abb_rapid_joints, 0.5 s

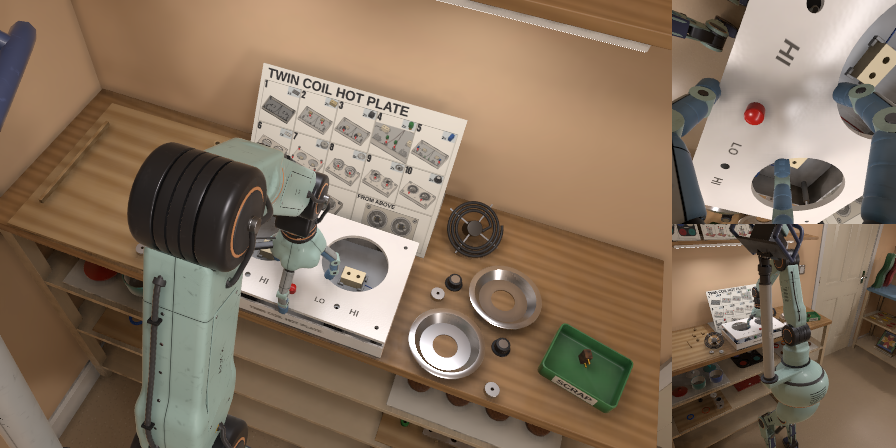R joints -1 7 127 1 38 -1, 352 7 93, 1 2 -100, 100 0 1, 106, tips 0 -69 147, 50 27 148, -50 26 147. Torso joints 275. Base. Camera -177 -218 1030, 57 17 -80, 35 -94 5
MoveAbsJ [-0.6,6.7,127.2,1.3,37.6,-0.6], vmax, fine, tool0;
g_MoveTo 105.5;
Set_thumb [0.0,-68.8,146.6];
Set_index [50.4,26.9,147.5];
Set_middle [-49.9,26.2,147.2];
Set_torso [274.7];
Set_base [0.0,0.0,0.0];

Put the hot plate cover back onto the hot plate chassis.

MoveAbsJ [-1.0,6.4,127.7,0.1,36.5,0.7], vmax, fine, tool0;
g_MoveTo 90.1;
Set_thumb [0.0,-29.3,144.6];
Set_index [16.6,-1.3,138.5];
Set_middle [-16.9,0.0,138.2];
Set_base [0.0,0.1,0.0];
